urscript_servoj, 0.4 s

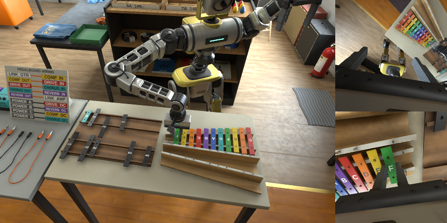R joints 67 70 -86 121 -106 79 79, 351 -286 60, 0 0 -100, -46 -89 0, 21. L joints 147 21 -106 67 -42 115 -130, 385 122 537, 0 0 -100, 0 -100 0, 110. Torso joints 441. Base. Camera 944 -542 852, -67 24 -70, 34 94 0
servoj([1.1770, 1.2247, -1.5097, 2.1039, -1.8477, 1.3703, 1.3862]) # right
rq_move(206) # right
servoj([2.5576, 0.3600, -1.8420, 1.1764, -0.7392, 2.0093, -2.2613]) # left
rq_move(0) # left
set_torso([0.441])
set_base([0.000, 0.000, 0.0000])

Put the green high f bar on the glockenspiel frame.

servoj([1.1580, 1.2179, -1.5184, 2.0933, -1.8671, 1.3499, 1.3871]) # right
rq_move(254) # right
servoj([2.5573, 0.3592, -1.8421, 1.1750, -0.7394, 2.0097, -2.2618]) # left
set_base([0.000, 0.000, 0.0003])
